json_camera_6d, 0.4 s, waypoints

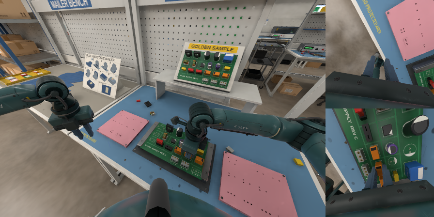R 108 182 445, 0 78 63, 48 -55 68, 15. L -311 105 438, 0 77 63, 93 -24 29, 26. Base. Camera 479, 0 -78 -63
{"right": {"position": [0.108, 0.182, 0.445], "rotation": [-0.875, -0.306, 0.374, 0.484, -0.549, 0.682], "gripper": 0.015}, "left": {"position": [-0.311, 0.105, 0.438], "rotation": [-0.377, -0.587, 0.716, 0.926, -0.237, 0.293], "gripper": 0.026}, "base": [0.000, 0.000, 0.000]}

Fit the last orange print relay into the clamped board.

{"right": {"position": [0.110, 0.184, 0.444], "rotation": [-0.875, -0.306, 0.375, 0.484, -0.549, 0.682], "gripper": 0.000}, "left": {"position": [-0.311, 0.105, 0.438], "rotation": [-0.377, -0.588, 0.716, 0.926, -0.237, 0.293], "gripper": 0.026}, "base": [0.000, 0.000, 0.000]}
